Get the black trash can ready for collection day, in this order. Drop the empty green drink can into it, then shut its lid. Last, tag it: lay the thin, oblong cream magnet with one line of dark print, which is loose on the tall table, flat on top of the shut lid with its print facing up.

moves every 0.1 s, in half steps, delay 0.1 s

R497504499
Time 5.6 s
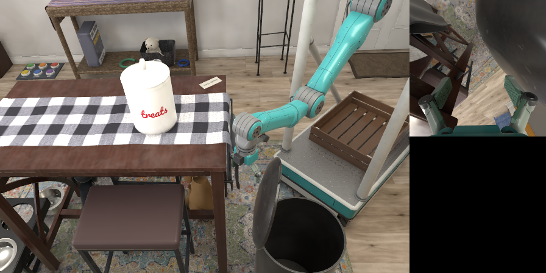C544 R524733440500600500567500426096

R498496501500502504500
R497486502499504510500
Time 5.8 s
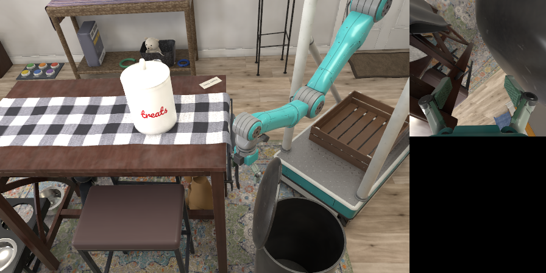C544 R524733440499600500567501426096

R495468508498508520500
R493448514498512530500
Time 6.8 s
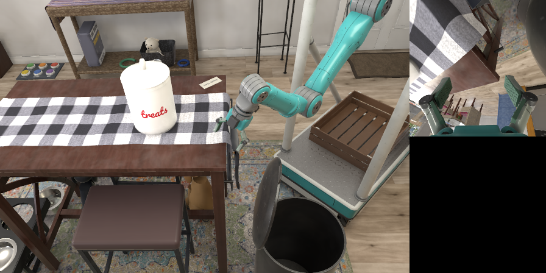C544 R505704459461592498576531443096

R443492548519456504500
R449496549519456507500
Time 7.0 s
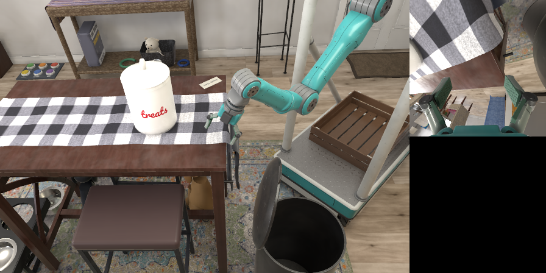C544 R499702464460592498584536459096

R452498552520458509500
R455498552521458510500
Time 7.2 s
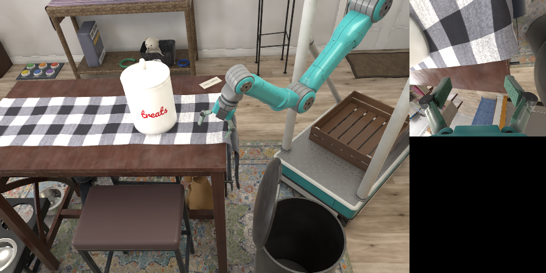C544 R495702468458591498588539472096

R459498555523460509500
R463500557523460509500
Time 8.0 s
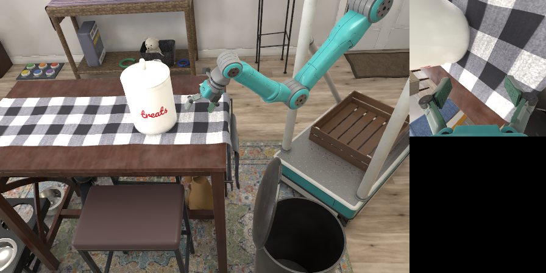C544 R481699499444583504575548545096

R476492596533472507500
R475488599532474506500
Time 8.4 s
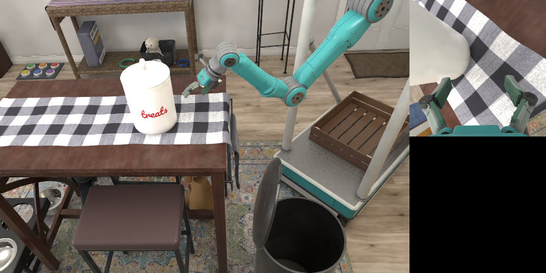C544 R477697518439579510563539567096

R463476595527482502500
R458474593526484500500
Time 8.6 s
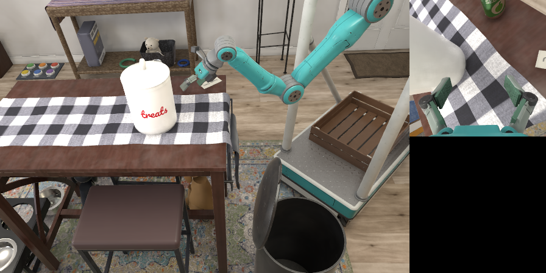C544 R474694529437576514557533576096

R450474589525484498500
R445474585524482497500
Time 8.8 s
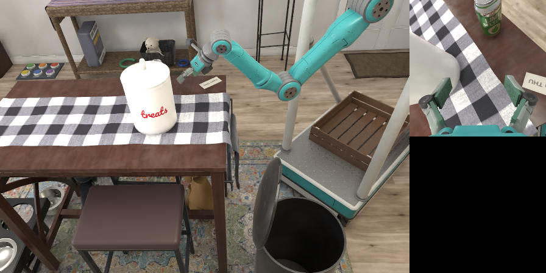C544 R469690539436575517552525582096

R441476578523480495500
R438480570520478494500
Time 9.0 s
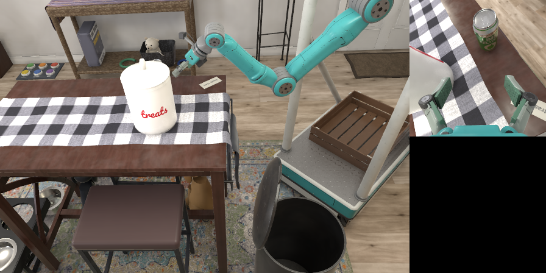C544 R463687548436575519546516587096

R440484562517478494500
R443486553515480493500
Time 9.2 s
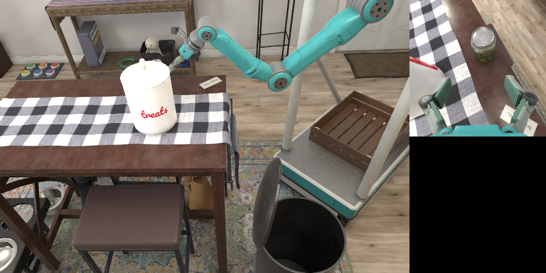C544 R457684555437575519538509592096

R454490539510484494500
R467494526507488496500
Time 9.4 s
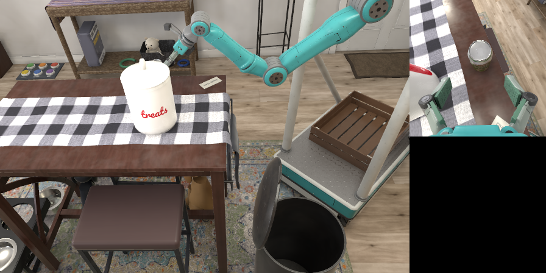C544 R450682562438576519531502595096

R483500514503494498500
hold
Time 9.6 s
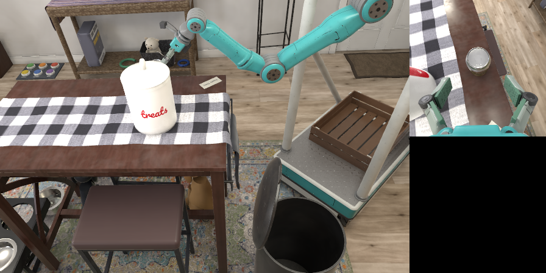C544 R448682563438576518528500596096

hold
hold
hold
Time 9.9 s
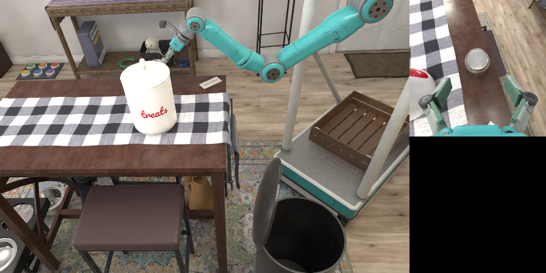C544 R448682564438576518528500596096

R494506499
R493508497
R493510497
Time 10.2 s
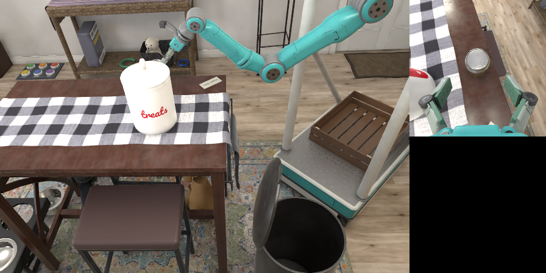C544 R448682564438576518528500596096

hold
hold
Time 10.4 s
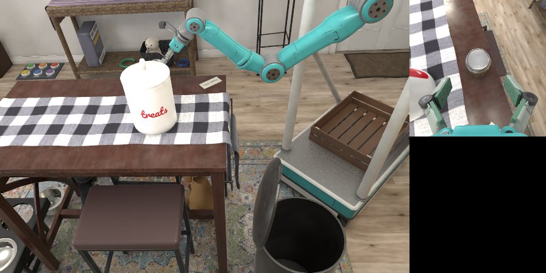C544 R448682563438576518528500596096

hold
R489512505
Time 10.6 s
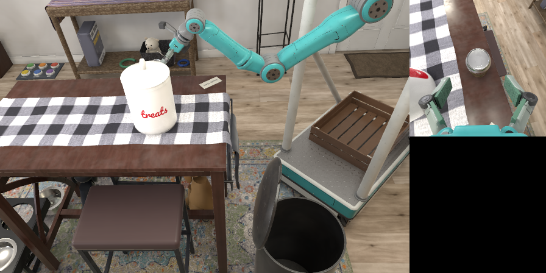C544 R448682563438576518528500596096

R480524506
R468536509
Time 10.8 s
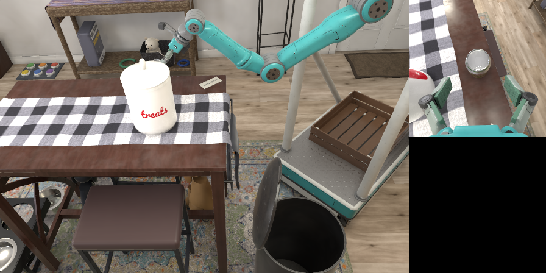C544 R447684564438576518528500596096

R460546511
R456550514
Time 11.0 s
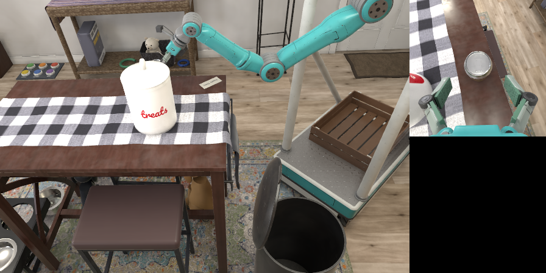C544 R443688565438576518528500596096

R458548512
R465540513
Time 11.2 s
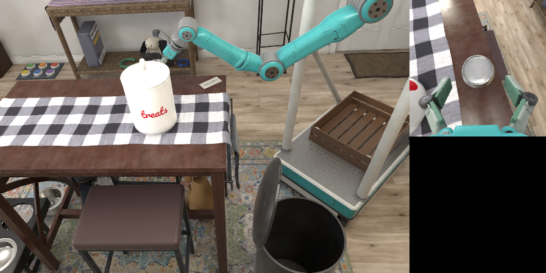C544 R438694567438577518528500596096

R471532511
R478524507
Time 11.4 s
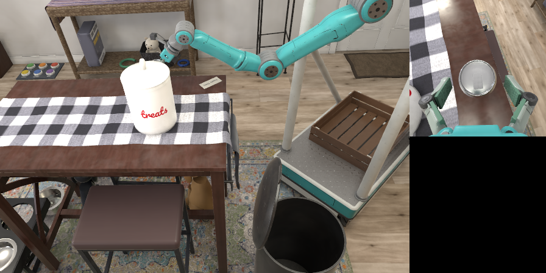C544 R435697568438577518528500596096

R486518504
R492512503
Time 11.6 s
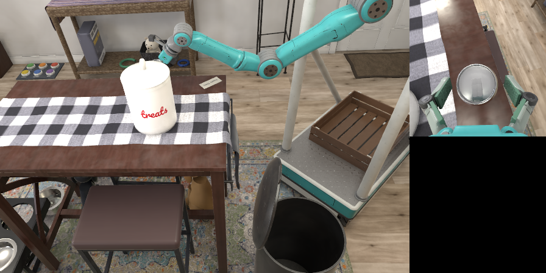C544 R434698568438576518528500596096

hold
hold
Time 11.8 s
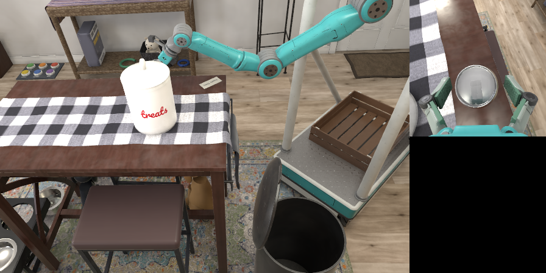C544 R433699568438576518528500596096

hold
hold
hold
R496504500
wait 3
R498506501500500500468
hold
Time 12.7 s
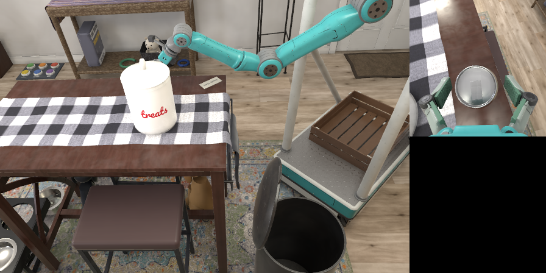C544 R433699568438576518528500596096

hold
R496504500
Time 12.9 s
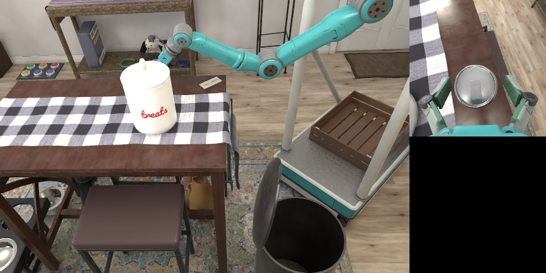C544 R433699569438576518528500596096

hold
hold
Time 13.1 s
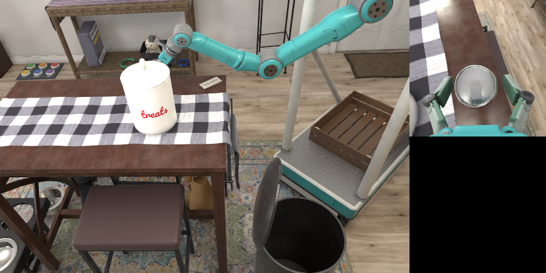C544 R433699569438576518528500596076

hold
hold
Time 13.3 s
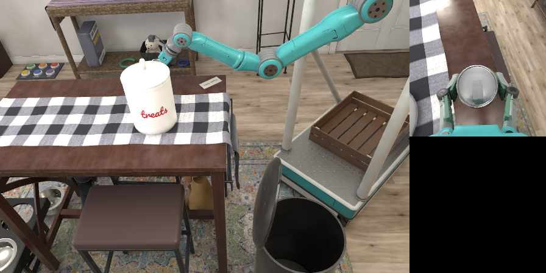C544 R433699569438576518528500596065

R497502499
R497494499
R499480498
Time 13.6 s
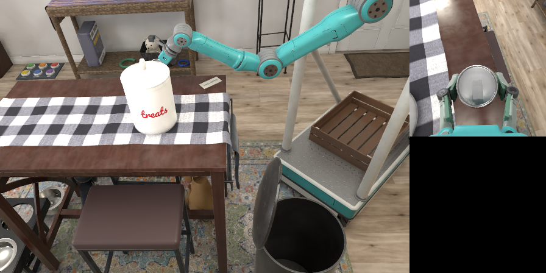C544 R433698569438576518528500596065

R503466498
R508454497
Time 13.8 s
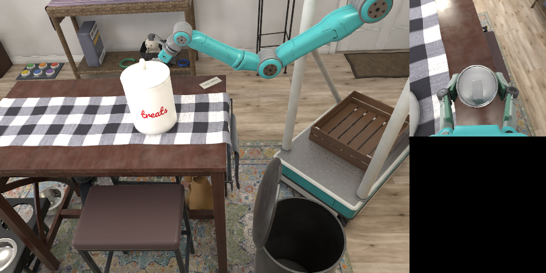C544 R434695568438576518528500596065

R510446496
R510450496
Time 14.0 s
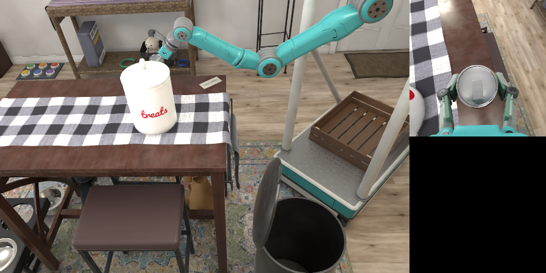C544 R435691568438576518528500596065

R508466497
R503482498
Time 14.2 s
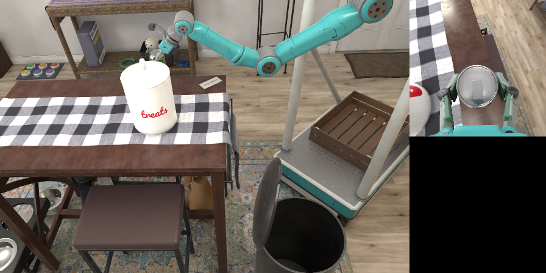C544 R436685568438576518528500596065

hold
R496502500
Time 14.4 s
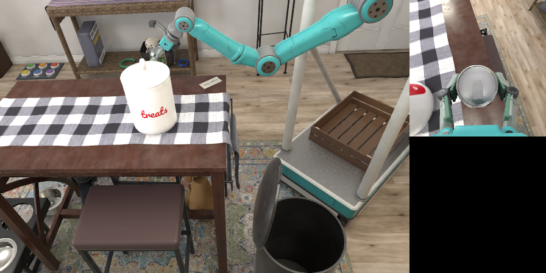C544 R437682567438576518528500596065

hold
hold
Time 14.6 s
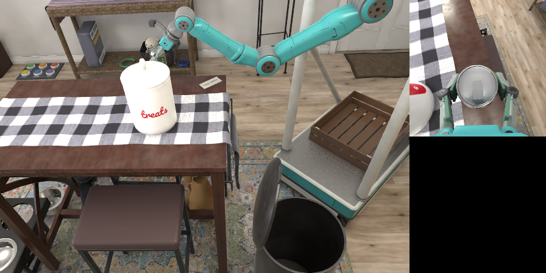C544 R437681567438576518528500596065

R511508491494502499500
R527510478487504501500
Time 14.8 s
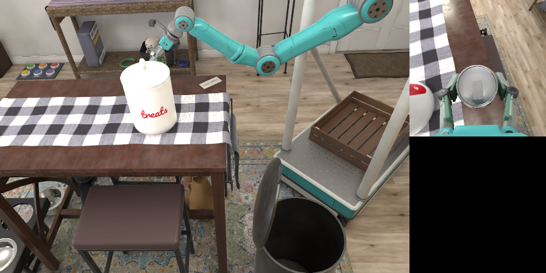C544 R437681567438576518528500596065

R547514463478506502500
R564518452468508502500
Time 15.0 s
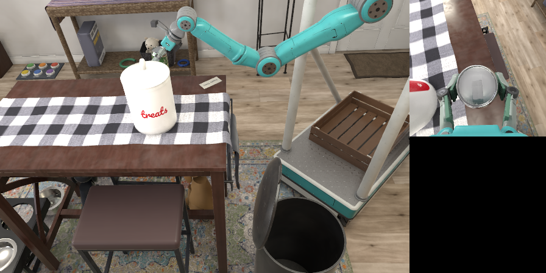C544 R440682565438577515530505595065

R575518443464508499500
R580518439462508500500
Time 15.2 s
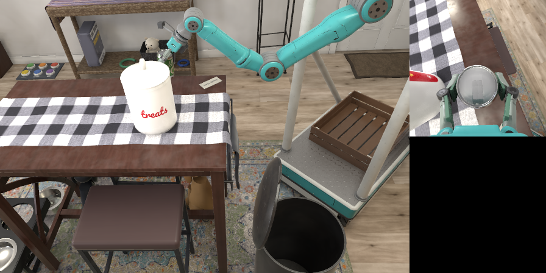C544 R448683560437577508532516593065

R583518437464506499500
R584520439465504497500
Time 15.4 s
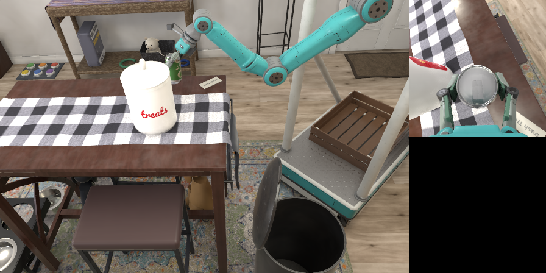C544 R457684553437577500535529589065

R584520439463502495500
R586522441465502494500
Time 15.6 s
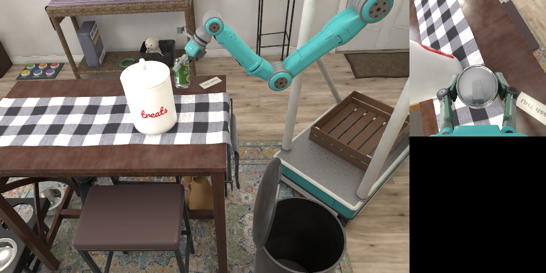C544 R466686546437577491537540584065

R586522441469500492500
R586524441467500490500
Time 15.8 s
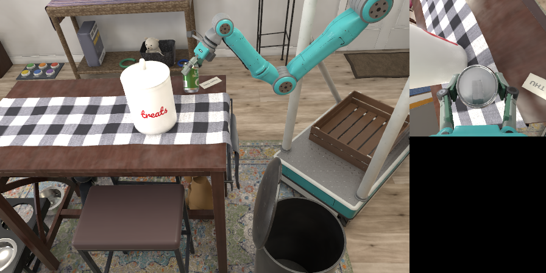C544 R476688540437576481538550578065

R585526443469500489500
R585528443473498487500
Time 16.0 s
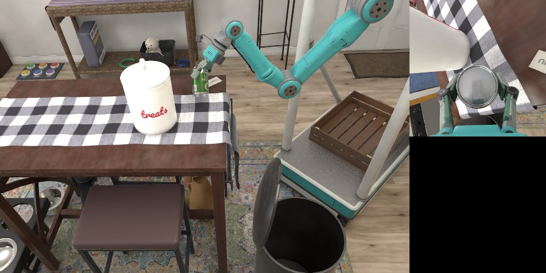C544 R486690533440575473540558571065

R585530443473498484500
R586532445475498483500
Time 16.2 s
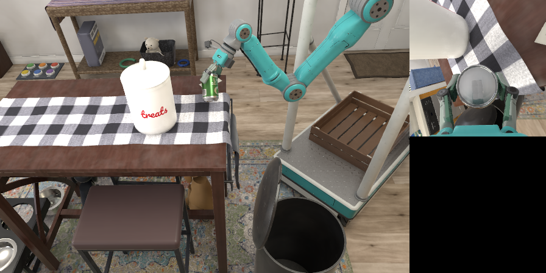C544 R495692527443574465542563565065

R584534446478498483500
R583538445479498482500
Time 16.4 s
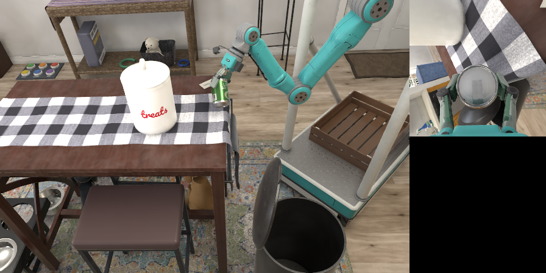C544 R507696520448573456546567558065

R582542446481496481500
R582546446483496480500
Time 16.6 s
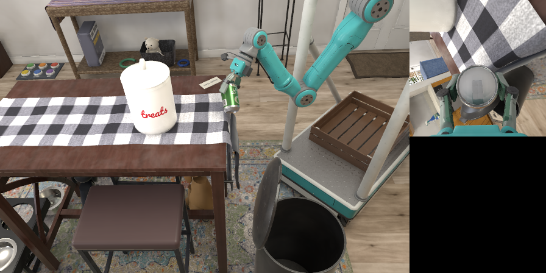C544 R517700514452573451550568553065

R580550447487496480500
R580552447490496480500
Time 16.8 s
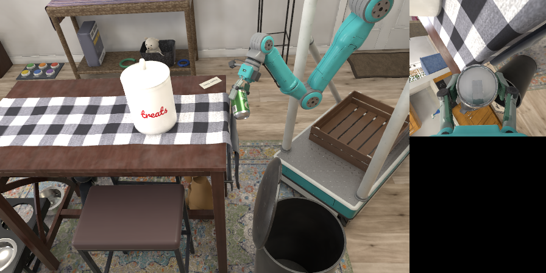C544 R526704508458573446554568549065

R576554449493496481500
R576556452494496480500
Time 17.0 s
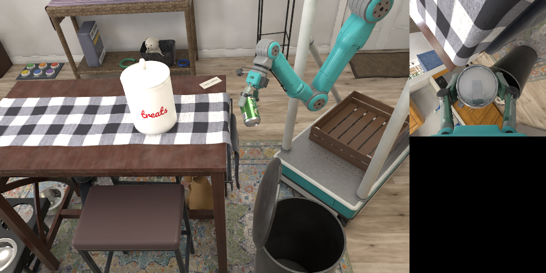C544 R535710502464574443558566548065

R575560450497496481500
R573564451498496482500
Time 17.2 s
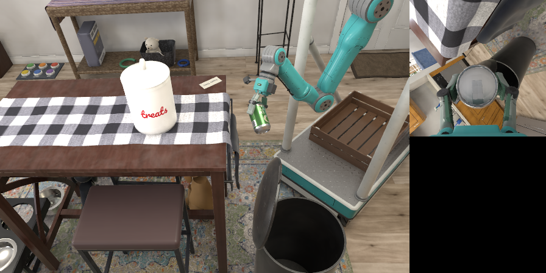C544 R543716497470575442563562547065

R569566451498498482500
R566566451500500481500
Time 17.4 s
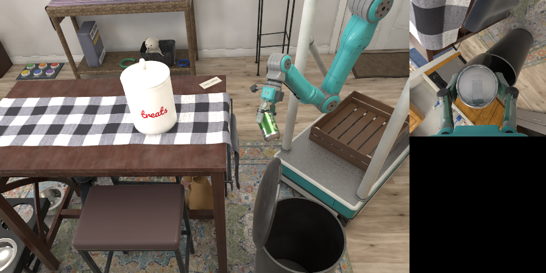C544 R549721493474576441565559548065

R562570449501502483500
R557572447502504485500
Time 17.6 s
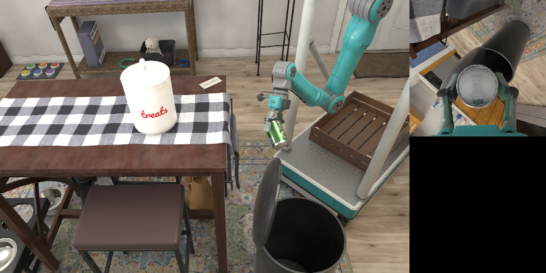C544 R557727487479578441569555548065

R550574444502506485500
R545574440500510486500
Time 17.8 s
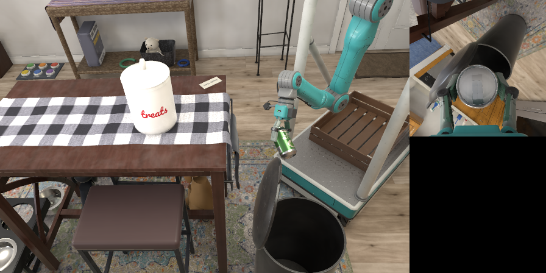C544 R564735481482580442573550547065

R537576436500512486500
R531576433500514486500
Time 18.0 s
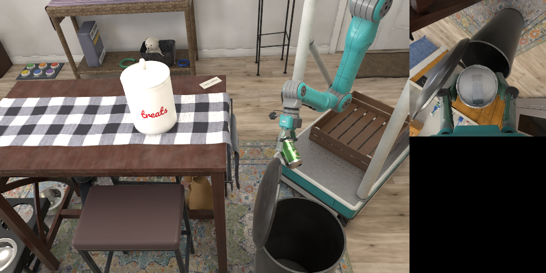C544 R570745473485581443578545544065

R522576431499518487500
R518576427498520489500
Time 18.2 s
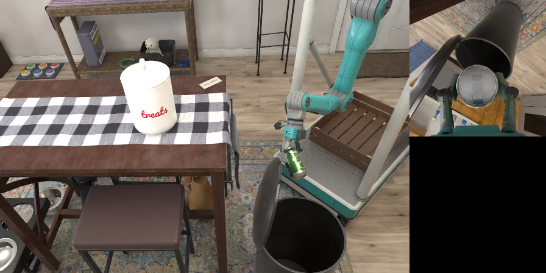C544 R573753465486582445583540539065

R514574425496520490500
R511572424496522490500
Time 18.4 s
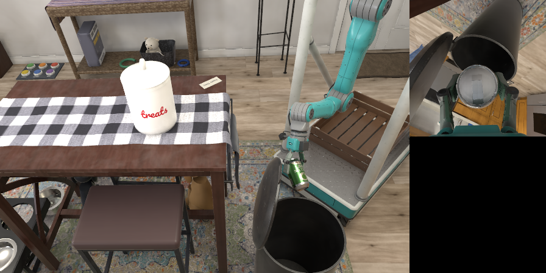C544 R575761457485582445587537532065

R507572422497522492500
R506572420497522495500
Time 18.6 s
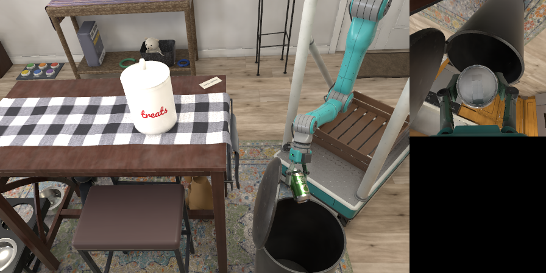C544 R576767451484582446590535526065

R504572421497524495500
R504570421496524493500
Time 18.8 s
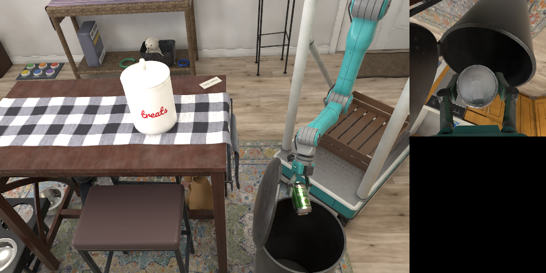C544 R578777440480582447593533517065

R504566424496522493500
R502562432497518495500
